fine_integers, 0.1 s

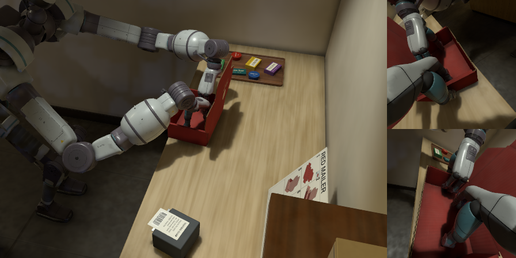R 827 -19 829, -1 0 -100, 52 85 0, 99, tips 21 -2 153, 30 118 155, 6 118 154. L 833 134 832, 0 20 -98, 3 98 20, 5, tips 22 -46 152, 30 -71 153, 6 -72 153. Base. Camera 1090 -1298 1979, -16 72 -67, 97 23 2
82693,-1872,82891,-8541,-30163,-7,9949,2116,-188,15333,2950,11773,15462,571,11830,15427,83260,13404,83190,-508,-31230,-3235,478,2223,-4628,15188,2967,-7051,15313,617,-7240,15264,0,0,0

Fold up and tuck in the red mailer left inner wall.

84003,-1950,81891,-8575,-30200,-7,9941,2105,-188,15329,2956,11756,15466,570,11769,15436,84627,13421,82892,-454,-31260,-3331,59,2416,-6596,14448,2924,-6164,14970,644,-6833,15156,10,5,-4
